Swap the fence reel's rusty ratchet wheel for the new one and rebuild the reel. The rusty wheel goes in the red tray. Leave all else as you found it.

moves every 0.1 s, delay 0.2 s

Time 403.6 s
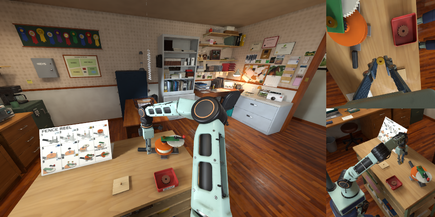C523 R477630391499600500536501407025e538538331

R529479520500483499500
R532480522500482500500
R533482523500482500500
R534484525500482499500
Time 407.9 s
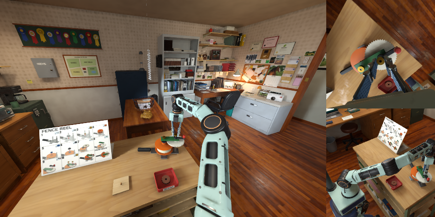C523 R524626425500600500596500473025e551559341

R501502500
hold
R500500500
hold
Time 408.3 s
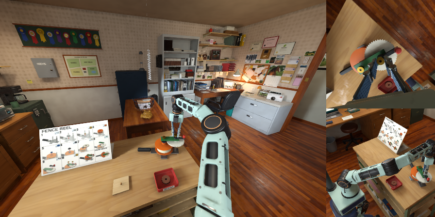C523 R524627425500600500596500473025e552559341

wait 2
R500501500
R500502500
R500502500
R500502500
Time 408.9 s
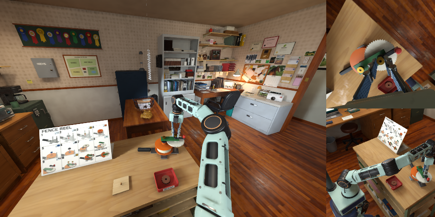C523 R524627425500600500596500473025e552559341

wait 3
R500502500500521500500e500502501
R500502500500542500500e498499500
R500502500500551500500e496496500
R500502500500552500500e495494499
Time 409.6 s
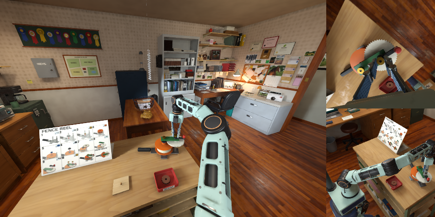C523 R524627425500600500592500462025e552559341

R500502500500552500500e495493499
R500502500500552500500e495494499
R500502500500553500500e495494499
R501502499500552500500
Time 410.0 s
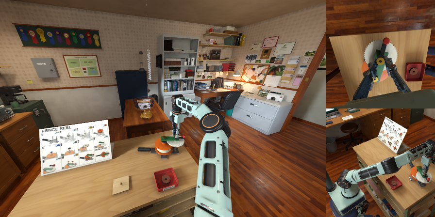C523 R524627425500600501541500409025e550557341

R501502499500552501500
R501502499499552501500
R500502499499552500500
R500502499499551500500e494495500
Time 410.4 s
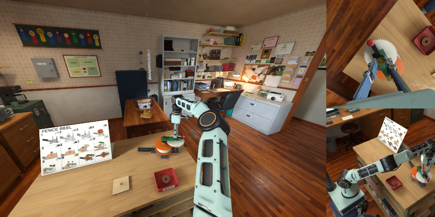C523 R524627425500600501465501406025e548554340

R500502499499551500500e495496500
R500502499499552500500e494496499
R500502499499552500500e493496499
R500502499499552500500e492496499
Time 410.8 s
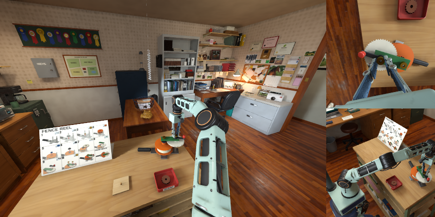C523 R524628425500600501410500456025e545552340

R500502499499552500500e492495499
R499502499500552500500e492495499
R499502499500552500500e492496499
R499502499499552500500e491497500
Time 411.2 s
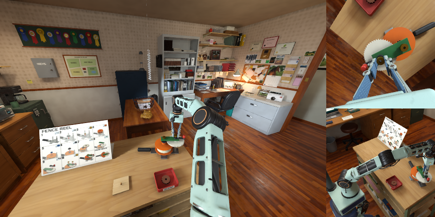C523 R524628425500600500405500531025e541550339

R499502499499551500500e492496500
R499502499500552500500e492495499
R499502499500552500500
R499502499500551500500
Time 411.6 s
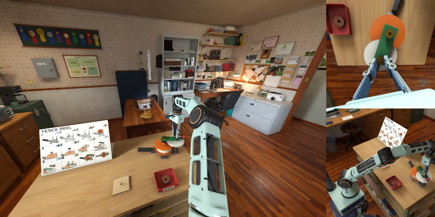C523 R524628425500600500453500588025e538548339

R499502500500551500500
R499502500500552500500
R499502500500552500500
R499502500500552500500e494498499
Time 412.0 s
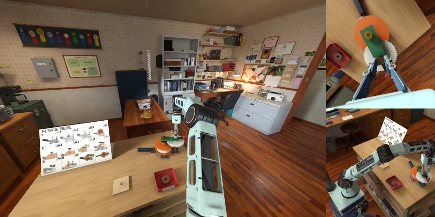C523 R524628425500600500528500596025e534546339

R499502500500552500500
R499502500500548500500
R499502500500530500500
hold
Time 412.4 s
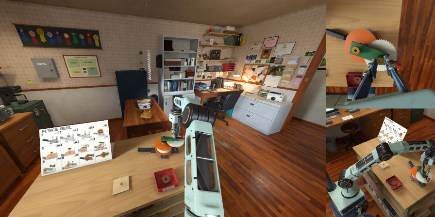C523 R524628425500600500587500549025e530545339

R499502500500502500500
hold
hold
R499502500500500500515
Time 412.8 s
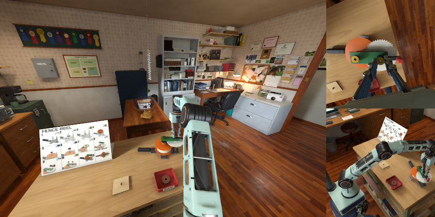C523 R524628425500600500597500524025e528545338

R499502500500500500513
hold
hold
hold
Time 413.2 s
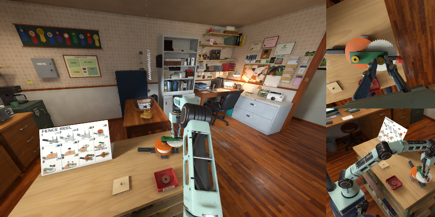C523 R524628425500600500597500524031e528545338

R501499500
R501499500500496500500
R500498500500478500500
R500499500500460500500
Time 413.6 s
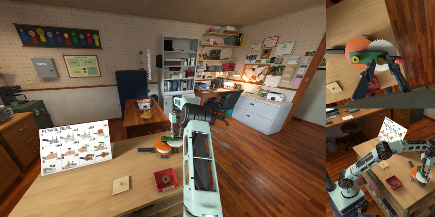C523 R524628425500600500596500527038e529545338

R500500500500451500500
R500500500500449500500e512503500
R500500500500449500500
R501500500500449500500
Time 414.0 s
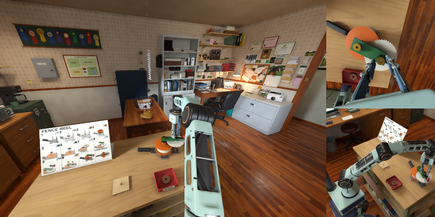C523 R524628425500600500567500575038e530545338

R500500500500449500500
R500500500499449500500
R500500500499449500500e511506502
R500501500500449500500e512505501
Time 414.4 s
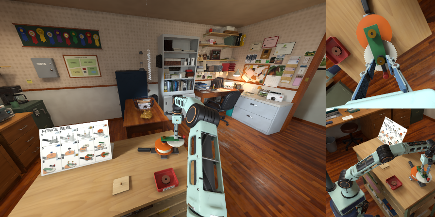C523 R524628425500600500486500599038e535546339

R500500500500448501500e510505500
R499500500500448500500e508505501
R500501500500449500500
R500501500500449500500
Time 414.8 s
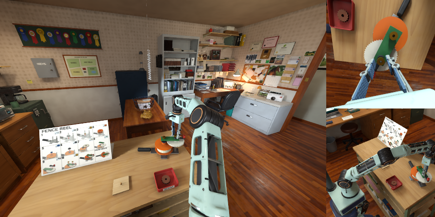C523 R524628425500600500421500562038e540548339

R501500500500449500500
R500500500500449500500
R500500500500450500500e509507502
R500500500500449500500e509508502
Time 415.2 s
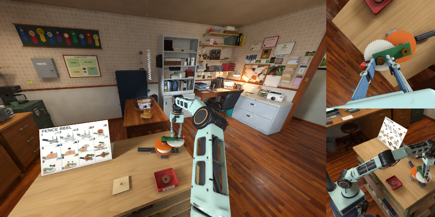C523 R524628425500600500401500490038e543550339

R501500500500449500500e507507502
R500500500500448500500e506507502
R500500500500449499500e507506502
R500500500500449500500
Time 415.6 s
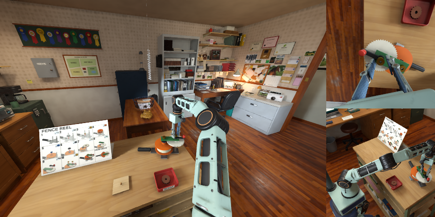C523 R524627425500600500429500430038e546552340

R499501500500449500500
R500501500500449500500
R500500500500449500500
R500500500500449500500e506508502
